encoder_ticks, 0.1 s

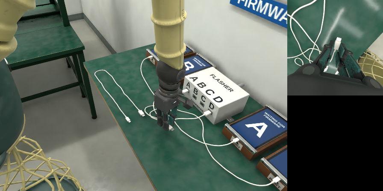R joints 136 9 -8 127 -12 -9 89, 560 -324 895, -1 -1 -100, -100 -3 1, 15. Torso joints 705. Base. Camera 158 -675 1503, 48 57 -67, 76 -65 0
3594,2152,1962,3488,1908,1945,3057,15,705,0,0,2048

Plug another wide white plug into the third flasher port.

3590,2167,1985,3451,1800,1915,2950,0,705,0,0,2048
